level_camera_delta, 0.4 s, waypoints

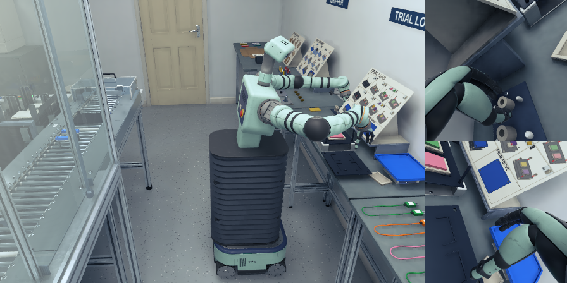R 669 735 1327, 0 100 0, 84 0 55, 78, tips 13 -6 104, 18 85 105, 4 84 105. L 822 841 1902, 0 100 0, -37 0 93, 28, tips 13 -19 104, 18 -60 105, 3 -59 105. Base. Camera 877, -1 47 88, 100 3 0

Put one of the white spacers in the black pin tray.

R500500500500500500499t500500500i500500500m500500500 L500509500500500500499t500499500i500500500m500500500 B500500500
